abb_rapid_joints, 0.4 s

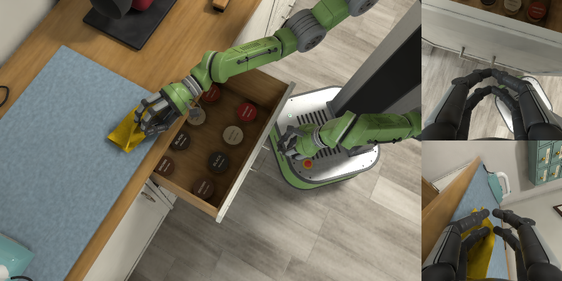R joints -14 9 41 55 32 -28 2, 777 18 933, 91 40 -13, 24 -24 94, 4, tips 18 -11 146, 18 9 146, -18 10 146, -18 -12 145. L joints -3 -50 54 112 153 116 -153, 381 135 773, 36 -21 -91, -50 -87 0, 0, tips 18 4 146, 18 -5 146, -18 -5 146, -18 5 146. Torso joints 585. Camera 693 360 1760, -9 -29 -95, -97 26 1
T_ROB_R: MoveAbsJ [-13.8,8.9,40.8,55.2,31.9,-28.4,1.7], vmax, fine, tool0;
T_ROB_R: g_MoveTo 3.8;
T_ROB_R: Set_thumb [18.4,-10.9,145.9];
T_ROB_R: Set_index [18.4,8.9,145.7];
T_ROB_R: Set_middle [-18.4,9.6,145.6];
T_ROB_R: Set_ring [-18.4,-12.3,144.9];
T_ROB_L: MoveAbsJ [-2.6,-50.0,54.2,112.4,152.8,115.7,-152.8], vmax, fine, tool0;
T_ROB_L: g_MoveTo 0.0;
T_ROB_L: Set_thumb [18.4,4.3,145.7];
T_ROB_L: Set_index [18.4,-4.9,145.8];
T_ROB_L: Set_middle [-18.4,-4.6,145.7];
T_ROB_L: Set_ring [-18.4,4.6,145.7];
Set_torso [584.5];

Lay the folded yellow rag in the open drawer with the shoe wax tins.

T_ROB_R: MoveAbsJ [-17.9,4.9,47.2,55.2,19.9,-31.0,18.1], vmax, fine, tool0;
T_ROB_R: g_MoveTo 17.9;
T_ROB_R: Set_thumb [18.4,-16.5,146.7];
T_ROB_R: Set_index [18.4,17.2,147.0];
T_ROB_R: Set_middle [-18.4,17.5,146.3];
T_ROB_R: Set_ring [-18.4,-17.4,146.0];
T_ROB_L: MoveAbsJ [-2.6,-49.9,54.2,112.4,152.8,115.6,-152.8], vmax, fine, tool0;
T_ROB_L: Set_thumb [18.4,-21.4,129.2];
T_ROB_L: Set_index [18.4,32.2,119.2];
T_ROB_L: Set_middle [-18.4,32.3,119.2];
T_ROB_L: Set_ring [-18.4,-32.3,119.2];
